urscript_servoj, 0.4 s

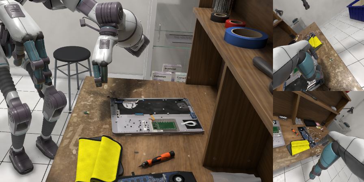R joints 108 52 -45 105 -120 95 -141, 802 -296 277, 0 0 -100, 100 0 0, 119, tips 21 -13 152, 30 130 154, 6 130 155. L joints 89 28 -44 114 53 -90 19, 716 -6 109, -1 1 -100, -73 68 1, 14, tips 24 -33 134, 26 -81 135, 8 -54 93. Torso joints 280. Camera 1438 -566 598, -60 63 -49, 69 72 6
servoj([1.8907, 0.8998, -0.7841, 1.8313, -2.1004, 1.6590, -2.4633]) # right
rq_move(0) # right
set_thumb([0.021, -0.013, 0.152]) # right
set_index([0.030, 0.130, 0.154]) # right
set_middle([0.006, 0.130, 0.155]) # right
servoj([1.5584, 0.4879, -0.7737, 1.9902, 0.9300, -1.5656, 0.3234]) # left
rq_move(226) # left
set_thumb([0.024, -0.033, 0.134]) # left
set_index([0.026, -0.081, 0.135]) # left
set_middle([0.008, -0.054, 0.093]) # left
set_torso([0.280])

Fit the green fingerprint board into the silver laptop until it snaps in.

servoj([1.5171, 0.4189, -0.8394, 1.9398, 0.8523, -1.4931, 0.3002]) # left
rq_move(231) # left
set_thumb([0.024, -0.035, 0.134]) # left
set_index([0.026, -0.080, 0.135]) # left
set_middle([0.008, -0.055, 0.093]) # left
